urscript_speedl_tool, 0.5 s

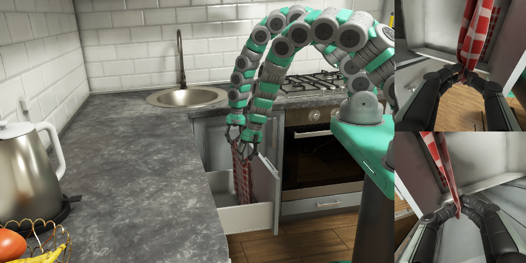R 144 603 1408, -12 99 -2, -99 -12 11, 0, tips 0 -7 147, 12 6 147, -12 5 148. L 172 602 1195, -25 97 -4, 93 25 27, 0, tips 0 9 146, 12 -4 148, -12 -5 147. Camera 1324, -2 36 93, 100 6 0

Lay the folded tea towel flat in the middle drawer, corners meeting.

speedl(in_tool([0.029, 0.114, 0.156, -0.14, 0.04, -0.02]), a=5) # right
rq_move(255) # right
set_thumb([0.000, 0.000, 0.000]) # right
set_index([0.000, 0.000, 0.000]) # right
set_middle([0.000, 0.000, 0.000]) # right
speedl(in_tool([0.013, -0.096, 0.168, 0.15, 0.03, 0.04]), a=5) # left
rq_move(254) # left
set_thumb([0.000, 0.000, 0.000]) # left
set_index([0.000, 0.000, 0.000]) # left
set_middle([0.000, 0.000, 0.000]) # left
